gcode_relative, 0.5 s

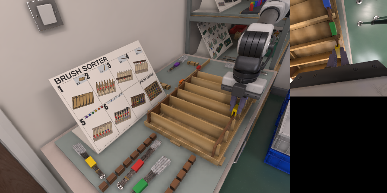R 540 159 910, 0 0 -100, -100 0 0, 12. Base. Camera 455 673 1308, 58 -57 -58, -75 -65 -10

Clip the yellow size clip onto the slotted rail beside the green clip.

G91 G1 X-0.3 Y0.1 Z-13.9 A0.0 B0.0 C0.0 S0.2
